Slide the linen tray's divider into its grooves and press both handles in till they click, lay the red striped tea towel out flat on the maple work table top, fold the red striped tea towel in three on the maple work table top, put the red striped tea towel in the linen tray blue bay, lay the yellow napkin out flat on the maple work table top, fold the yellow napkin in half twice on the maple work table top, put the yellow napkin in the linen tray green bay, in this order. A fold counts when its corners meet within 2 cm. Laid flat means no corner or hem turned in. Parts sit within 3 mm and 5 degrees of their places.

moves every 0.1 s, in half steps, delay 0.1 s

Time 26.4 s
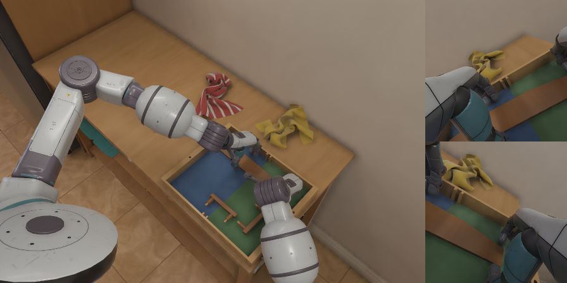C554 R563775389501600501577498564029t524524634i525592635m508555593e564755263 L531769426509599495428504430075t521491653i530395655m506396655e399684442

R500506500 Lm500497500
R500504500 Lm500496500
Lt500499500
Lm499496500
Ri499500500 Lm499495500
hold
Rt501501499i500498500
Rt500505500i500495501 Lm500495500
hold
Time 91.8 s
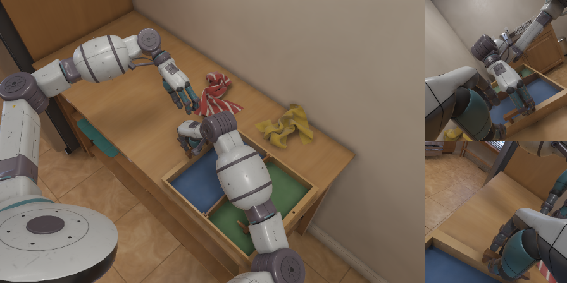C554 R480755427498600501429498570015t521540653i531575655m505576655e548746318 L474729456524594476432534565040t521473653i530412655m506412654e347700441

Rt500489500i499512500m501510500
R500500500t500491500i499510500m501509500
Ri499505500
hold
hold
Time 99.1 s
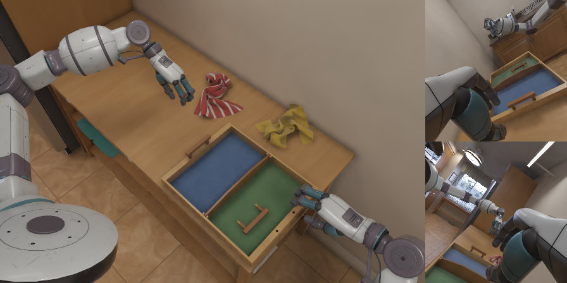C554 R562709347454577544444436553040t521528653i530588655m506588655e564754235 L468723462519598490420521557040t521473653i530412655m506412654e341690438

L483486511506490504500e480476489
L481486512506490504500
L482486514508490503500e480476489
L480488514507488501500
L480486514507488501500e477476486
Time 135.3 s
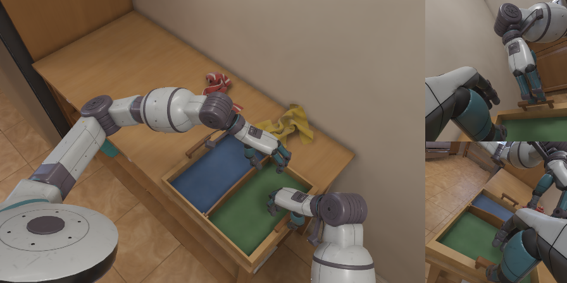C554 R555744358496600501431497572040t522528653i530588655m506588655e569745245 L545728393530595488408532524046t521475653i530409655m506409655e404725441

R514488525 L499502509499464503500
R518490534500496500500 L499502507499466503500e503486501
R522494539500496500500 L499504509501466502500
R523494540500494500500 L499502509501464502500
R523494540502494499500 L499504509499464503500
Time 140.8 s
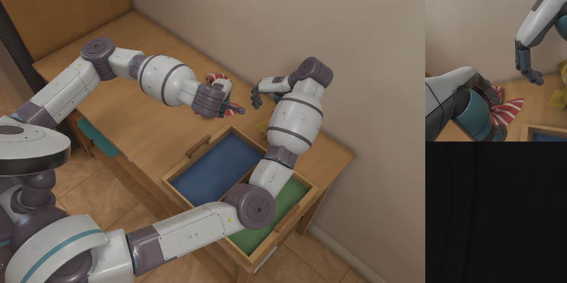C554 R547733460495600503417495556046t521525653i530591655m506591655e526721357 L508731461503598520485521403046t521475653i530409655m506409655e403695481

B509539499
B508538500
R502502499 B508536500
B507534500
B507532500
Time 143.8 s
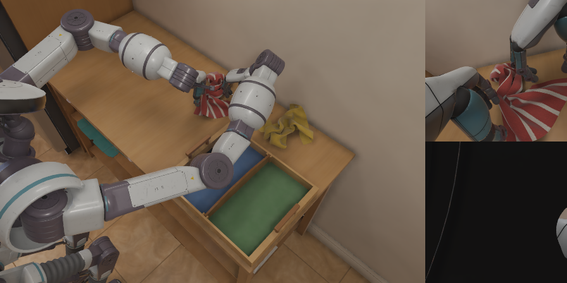C554 R522762498498600501417498556047t521524653i530591655m506591655e499734391 L484761497500600503485503401047t521476653i530408655m506409655e376694517

R500538500 L499538498
R501530502 L499530498
R501522502 L500522500
hold
hold
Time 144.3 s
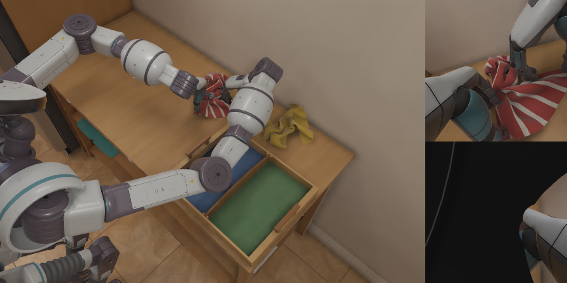C554 R522770499498600501417498556047t521524653i530591655m506591655e499738391 L484769497500600502486502401047t521476653i530408655m506409655e377698518

hold
hold
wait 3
R500502500 L499498498508500499500
L499496496516500498500
R499504498 L499494492526500496500e522480485
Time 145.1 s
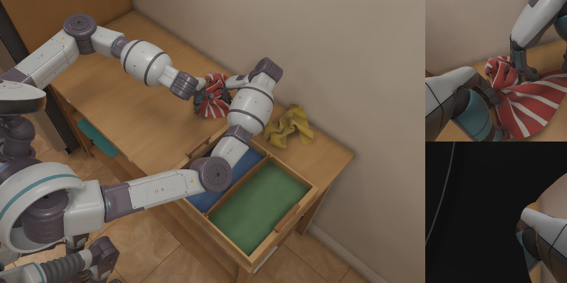C554 R522770499498600501417498556047t521524653i530591655m506591655e499738391 L484769497501600506486506401047t521476653i530408655m506409655e377698517

R497504499 L498492490533500496500
R497504499 L499490487536500494500
R497508499 L499496487535500497500
R500508500 L501498493531500496500
R500508500 L500504496523500497500
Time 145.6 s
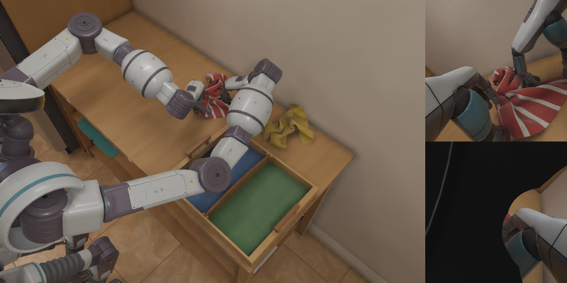C554 R521771498498600501417498556047t521524653i530591655m506591655e498739390 L484767496505594535486535407047t521476653i530408655m506409655e385694512

R500506500 L499508498513500499500
R498504501 L500512500
R500504500 L500512500e504500499
R499504498 L500510500
hold
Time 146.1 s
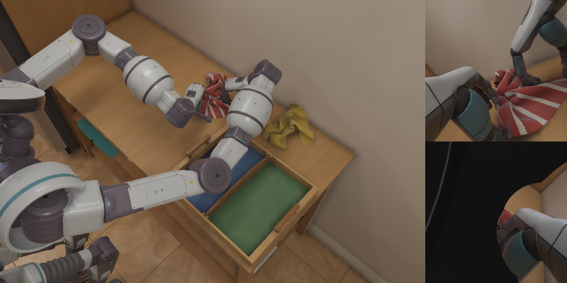C554 R521772498498600501417498556047t521524653i530591655m506591655e498739390 L484769496506591540486541410046t521475653i530408655m506409655e387695511

hold
Rt501500500
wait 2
Rt501501500i500499500m500499500 Lt500502500
Rt501507499i500496499m500497499
Rt501512498i500493499m500495499
Rt501515497i500491498m500495498
R501504502t502519496i500488498m500493498 Lt500502500
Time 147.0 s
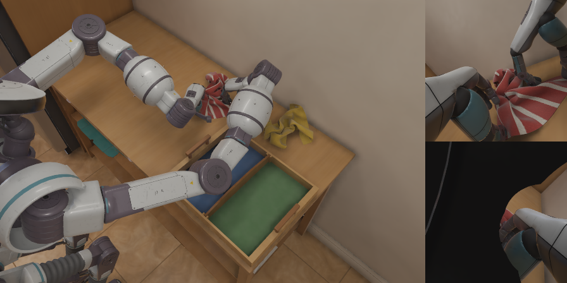C554 R521772498498600501417498556039t521529652i530588654m506589654e498740390 L484769496506592540486540409046t521475653i530408655m506409655e387694511

Rt501516497i500489498m500493499
Rt501516496i500489498m500493499
Rt500509498m500494500
Ri500495499m500495499
Rt500499501i500498500m500497500 Lt500502501
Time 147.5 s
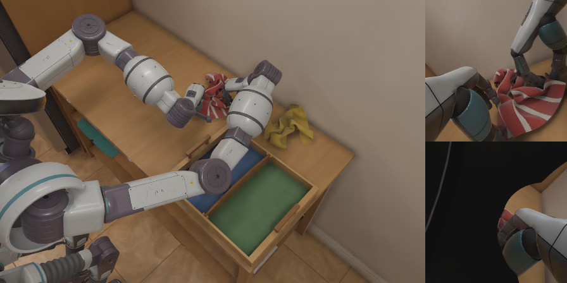C554 R521773498498600501417498556003t523552648i530573651m506579652e498740390 L484769496506592540486540409046t521475653i530408655m506409655e387694511

Rt500499501m500498500
Rt500498502i500499501
Rt500504499i500495499m500497500 Lt500503500
Rm500497500
Rt501512496i499491497m500494499
hold
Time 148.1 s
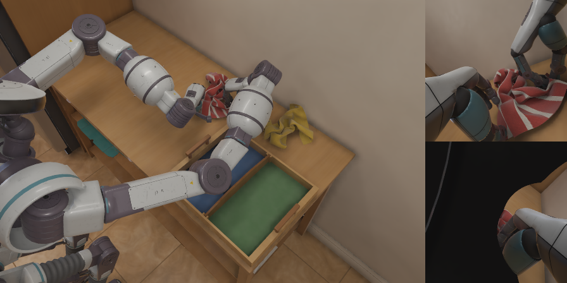C554 R521773498498600501417498556000t523551649i530571652m506573652e498740390 L484769496506592540486540409046t521475653i530408655m506409655e387694511

Rt502515494i499488496m500495498
Rt502517493i500486495m500495498
Rm500495499
Ri500486495
R500502500t502518493i500485495m500496499
Rm501496499
Rt503519492i500484494m501495498
Rt503520492
Ri499484494m500494498
Lt501503501
Ri498483494
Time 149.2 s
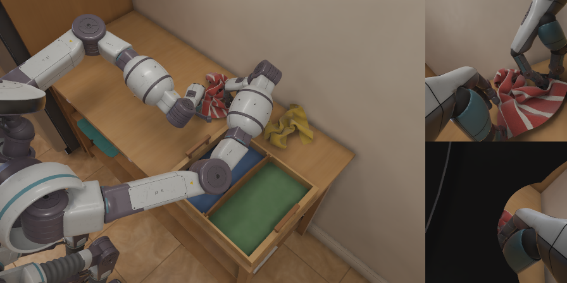C554 R521772498498600501417498556000t523553650i531570653m506567652e498740390 L484769496506592540486540409047t521476653i530408655m506409655e387694511

Rt502521491m500494498
Ri499483493 L500504500
Rt503522491i500482493
Rm501494498 Lt500504500
R502498499500502500500m501494497
R504492499500506500500t503523490m501493497
R504484499500510500500i499482492 Lt500504500
R503476497500512500500
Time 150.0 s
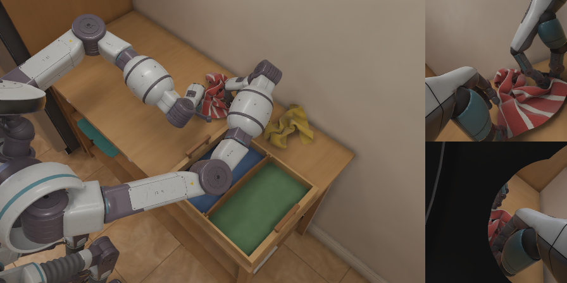C554 R522771498498600501419498558000t522552651i530569654m506566653e499740389 L484769496506592540486540409047t522476653i530408655m506409655e387694511

R504472494500514500500e511492478
R506474493500516500500
R512478491501520502500
R513486488501522502500
R516490487500524500500
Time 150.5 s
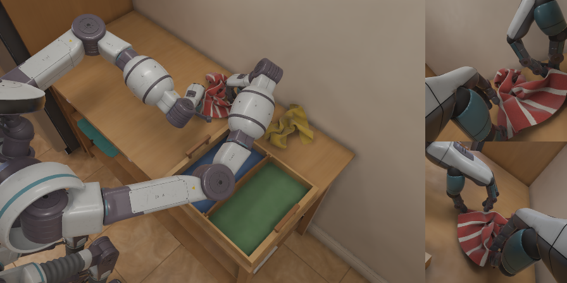C554 R523765496498600501428498569000t523552651i531569654m506566653e501739385 L484769496506592540486540409047t522476653i530408655m506409655e387694511

R517492484500526500500
R517494484502528499500
R517494483502528499500
R516492485500528500500
R517492484501526502500
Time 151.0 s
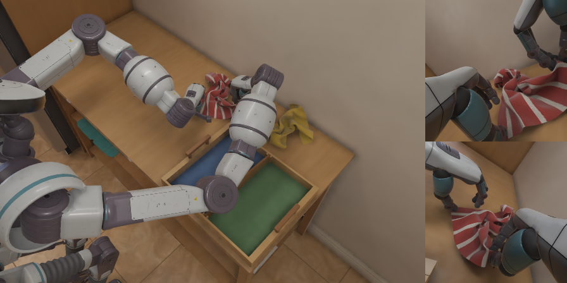C554 R527763492499600502445498584000t523552651i531569654m506566653e503742375 L484769496506592540486540409047t521476653i530408655m506409655e387694511

R517494484500526500500
R519494482500528500500
R519492482502528499500
R519492484502528499500e509500462
R519494484500526500500
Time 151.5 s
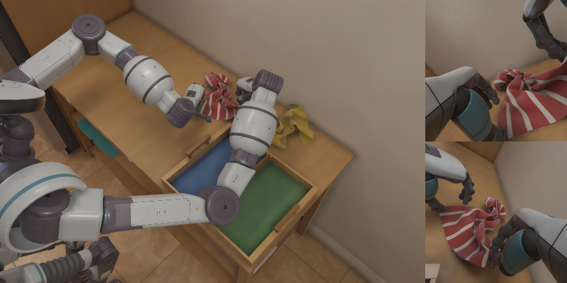C554 R532761488499600502467497594000t523552651i531569654m506566653e505744366 L484769496506592540486540409047t522476653i530408655m506409655e387694511

R518492486500526500500 Lt499503501
R517496489500522500500
R512496493500516500500
R507498495500508500500
hold
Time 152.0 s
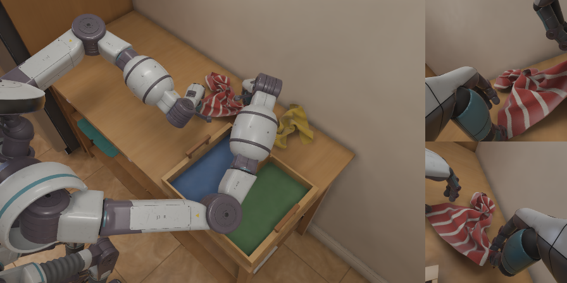C554 R535760485499600502485498599000t523552651i531569654m506566653e507743360 L484769496506592540486540409047t521476654i530408655m506409655e387694511

Lt500503500
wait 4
R501502502
hold
Lt500503500
hold
R502500499
hold
hold
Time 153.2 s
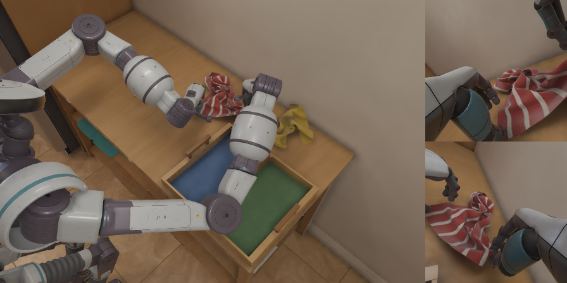C554 R536760485500600502485498599000t523552651i531569654m506566653e507743360 L484769496506592540487540409047t521476653i530408655m506409655e387694511

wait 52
L501504502496500501500
R498502501 L501506502492502501500
L501508504486506501500
R496502501 L501508504482508503500t500503501
R496502501 L502508506480508504500
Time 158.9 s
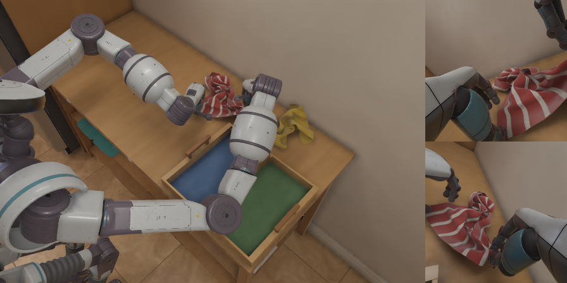C554 R535760485500600502485498599000t523552651i531569654m506566653e507744360 L484769496506594533484534407046t521475653i530408655m506409655e384695513

R496502501 L503510507478508504500
R497502503 L502510506478508504500
R497502503 L502510506478508504500
R497502503 L502510506478508504500t500505501
R496500501 L503510507480508504500t500505500e477504513
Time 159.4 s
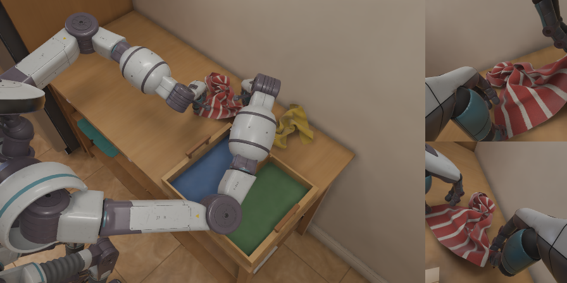C554 R534760486500600502485498599000t523552651i531569654m506566653e506744360 L485771496503598517478518404046t521475654i530408655m506409655e379696516

R496500501 L502510506484506502500
L501510504488504503500
L501508502492502501500
L500506500
hold
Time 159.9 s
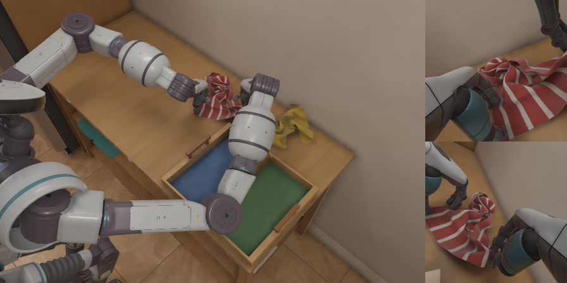C554 R534760486500600502485498599000t523552651i531569654m506566653e506744360 L485772497501600504473504404048t521477653i530408655m506409655e375698518

hold
Lt500502500
Lt500498500i500503500m500502499
Lt500495499i500504499m500503499
Lt501489499i500507499m500504499
Lt501483497i500510498m500506499
Lt502480496i500512497m500507498
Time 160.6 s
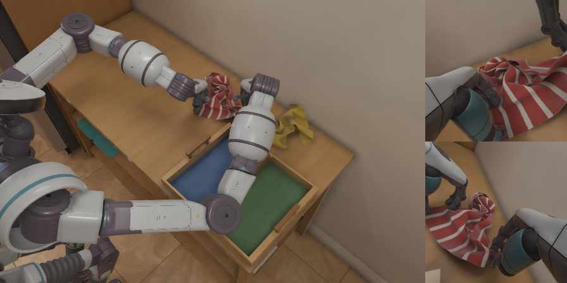C554 R534760486500600502485498599000t523552651i531569654m506566653e506744360 L485772497501600503473504404038t522471653i530414654m506412654e375698519

Lt501484497i500510498m500507499
Lt500493499
Lt499501501i500501501
Lt499505502m500502501
Lt499505502
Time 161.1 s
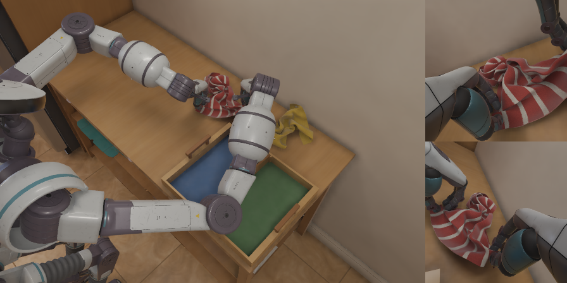C554 R534760486500600502485498599000t523552651i531569654m506566653e506744360 L485772497501600504473504404012t523455650i530425652m506420653e375698519

Li500499501m500502501
Li500500501m500502500
Lt500497499i500503500m500503499
Lt501494499i500505499m500504499
Lt501488497i500509498m500505499
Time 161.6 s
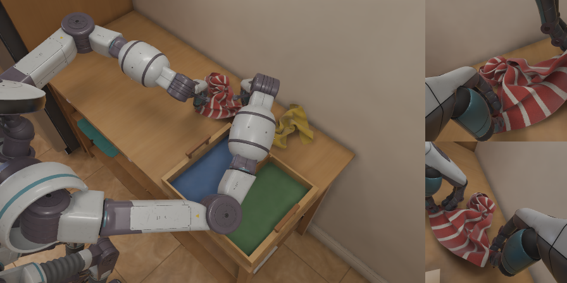C554 R534760486500600502485498599000t523552651i531569654m506566653e506744360 L485772497501600504473504404013t522458651i530425653m506423653e375698519

Lt501485496i500510497m500506499
Lt501487496i500509497m500506499
Lt501488496i499509497
Lt501488496m500506498
Lt501487495i499510497
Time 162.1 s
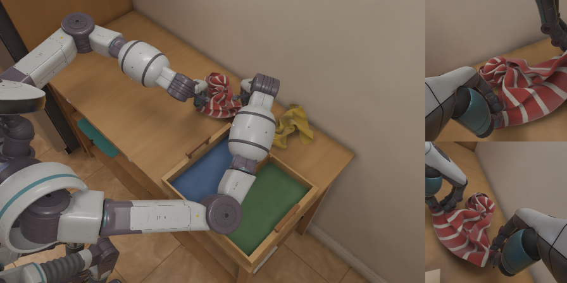C554 R534760486500600502485498599000t523552651i531569654m506566653e506744360 L485772497501600504473504404001t522451650i529430653m506428653e375698519

Lm500506498
Lt501486495i500511496
hold
Li500511496m500505498
Lt502485495m500506498
hold
Li500512496
hold
Lt501484494
Li500513496m501506498
hold
Li500513495
Lt502482494i499513495m500507497
hold
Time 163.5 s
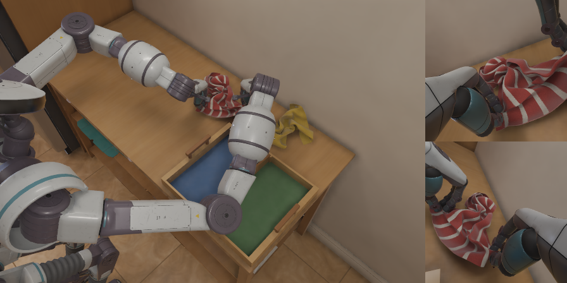C554 R534760486500600502485498599000t523552651i531569654m506566653e506744360 L485772497501600504473504404000t522451651i530431654m506431654e375698519

Li499513495
Li500514494m501505498
L500502500
L500498500t502483493i499515494
R500500500 L501492502
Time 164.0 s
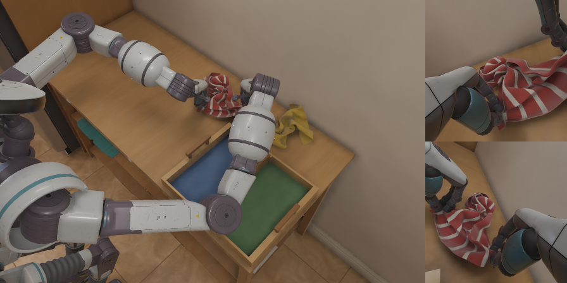C554 R534760486500600502485498599000t523552651i531569654m506566653e506744360 L485772497501600504473504404000t522449651i531431654m506437651e375698519

R500498500 L501486502
R500496500 L499482503
L498480501
R500496500500502500500 L498478501
R500494500500504500500 L498474501503502501500e497480499
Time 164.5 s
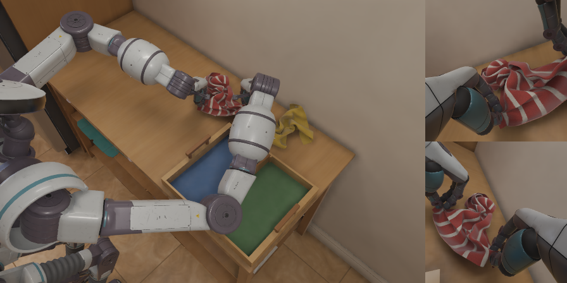C554 R534760486500600502485498599000t523552651i531569654m506566653e507744360 L485769497501600504473504404000t521448651i529431654m506438651e374696519

R499488498502510499500 L498466505504504500500
R498478494506516500500 L495458509504504499500
R498474490506522500500 L493458509504506499500
R498468490506524500500 L494456511506506498500e483470505
R496468491506526500500 L494456513506506498500
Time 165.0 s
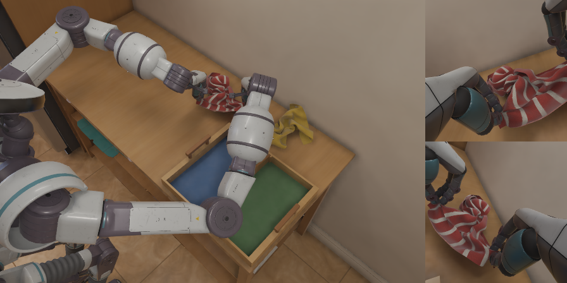C554 R534756485500600505496495600000t523552651i531569654m506566653e507744357 L484760499502600506470507405000t521448651i529431654m506438651e372691520

R497468493508526499500 L494454513506506498500
R497470493508526499500 L494456511504506499500
R499468492508524499500 L496454512506506498500
R501470491506522500500e503500486 L496458512504506499500e486474501
R500476494504518500500e508494488 L497468510504504500500
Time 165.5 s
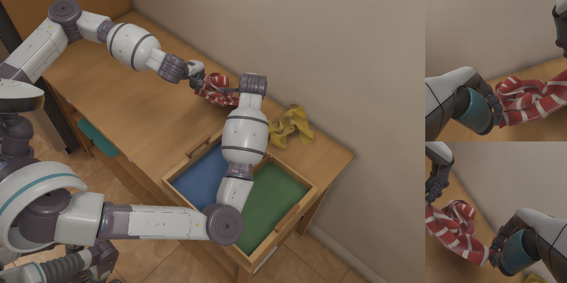C554 R533747483503599512520488597000t523552651i531569654m506566653e508743350 L483748502505599512465512407000t521448651i529430654m506438651e366684521

R499484496503512501500 L498478505
hold
L500496500500502500500
hold
hold
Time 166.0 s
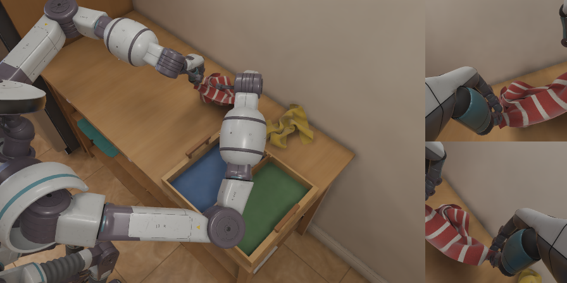C554 R533744482503599513527486595000t523552651i531569654m506566653e509742349 L482744503505599513463514408000t521448651i529430654m506438651e366682521

hold
hold
hold
hold
hold
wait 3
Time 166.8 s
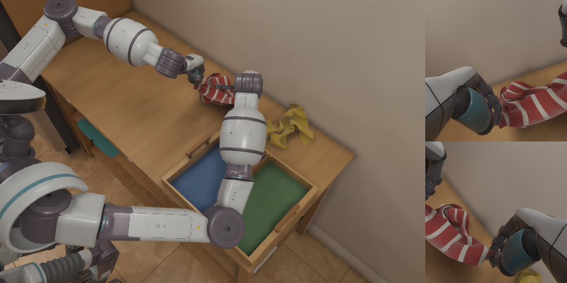C554 R533744482503599513527486595000t523552651i531569654m506566653e509742349 L482744503505599513463514408000t521448651i529430654m506438651e365682521

hold
hold
hold
hold
hold
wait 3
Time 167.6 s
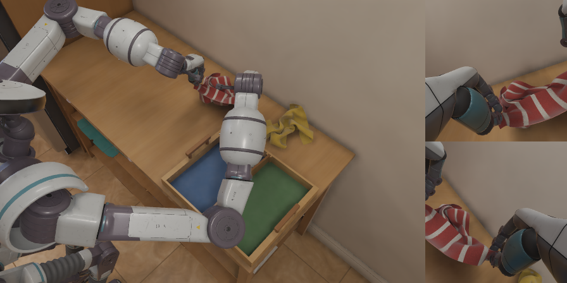C554 R533744482503599513527486595000t523552651i531569654m506566653e509742349 L482744503505599513463514408000t521448651i529430654m506438651e365682521

hold
hold
hold
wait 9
R496494506502502499500 L497494508502500499500
R491484510502506499500 L493484516502502499500
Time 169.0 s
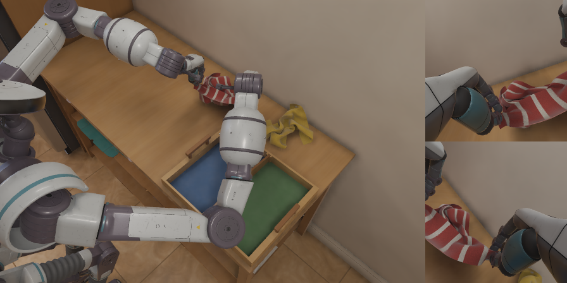C554 R533744482503599513527486595000t523552651i531569654m506566653e509742349 L482744503505599513463514408000t521448651i529430654m506438651e365682521

R485468517504508499500 L490470528503506497500e471480507
R478458522505510496500 L484460536505508496500
R473450524507512495500 L480450542507510495500
R469446525507514497500 L481450544507510495500
R470444527507514497500 L480446547507510495500
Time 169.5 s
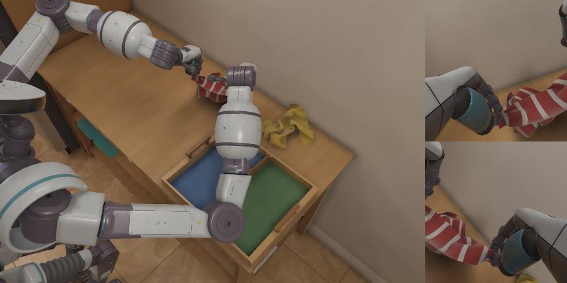C554 R529735487507598517534482592000t523552651i531569654m506566653e509740354 L479735512508598516458518411000t521448651i529430654m507438651e355678524

R472446526507514497500 L482448546506510498500e448478510
R472446526507514495500 L481446544506512498500
R472448526507514495500 L481446544507512495500
R472446526507514497500 L479448545507510495500
R471446529507514497500 L481448549507510495500e453486506
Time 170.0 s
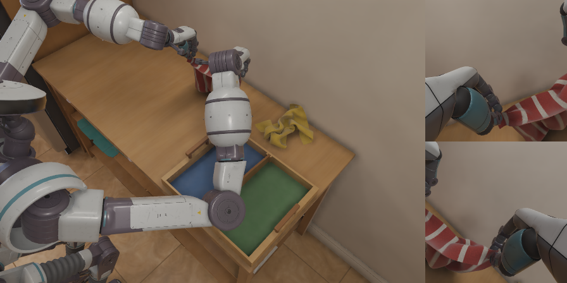C554 R522721494512597522545475586000t523552651i531569654m506566653e508736364 L475721523513597521450525417000t521448651i529430654m507438651e343674526

R473444528507514495500 L483448548507510495500
R474444526507514495500 L482446546507510495500
R475446523505512496500 L482446542507510495500
R475442523505510496500e496466538 L483442539507508495500e461484500
R476442520505510496500 L484438535505508496500
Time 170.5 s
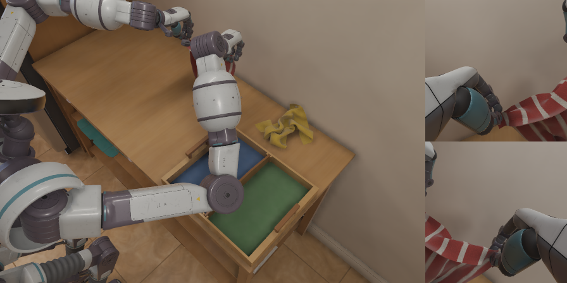C554 R515707501518595526553469579000t523552651i531569654m506566653e507729374 L471708535518595525444531423000t521448651i529430654m507438651e332671527

R479440517507510495500 L482436531505506496500
R479440517507508495500 L481436529505508496500
R477440518505508496500 L480438530507506495500e464486497
R477440518505508496500e494460535 L480438530506506493500
R474440517505508496500 L481436527506506493500
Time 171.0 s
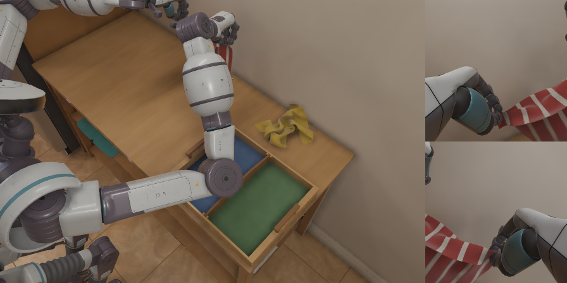C554 R511693505522593529557464573000t523552651i531569654m506566653e506723382 L467694542523593528441536427000t521448651i529430654m507438651e325668527

R478436515507508495500 L481434527505508496500
R477442518505508496500 L480438525505508496500
R480446519505508496500 L481442527505506496500e473488496
R481448518504508494500 L483444526505506496500
R484458515 L486456519503504497500
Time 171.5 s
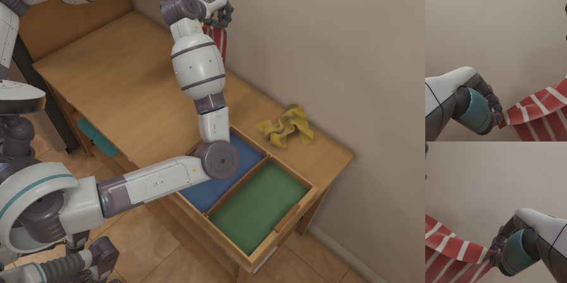C554 R505679510527591531561459568000t523552651i531569654m506566653e504713391 L462678549528591531439541433000t521448651i529430654m507438651e318666526

R490470508503504497500 L492472512503504497500
R495486504502502499500 L496488506
hold
hold
hold
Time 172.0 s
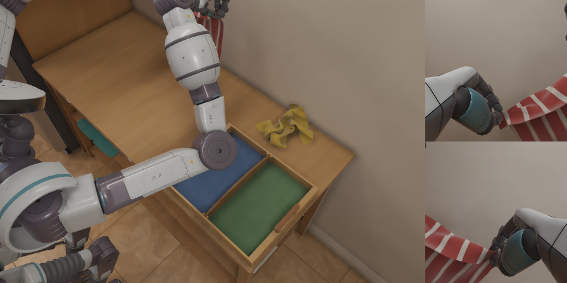C554 R503672512530590532562456565000t523552651i531569654m506566653e502709395 L460671552530590532438544435000t521448651i529430654m507438651e315665526

hold
hold
hold
hold
hold
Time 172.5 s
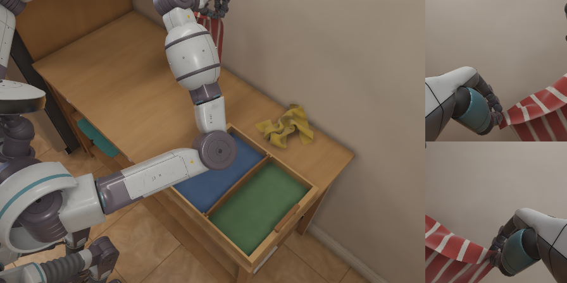C554 R503672512530590532562456565000t523552651i531569654m506566653e502709395 L460671552530590532438544435000t521448651i529430654m507438651e315665526

hold
hold
hold
hold
hold
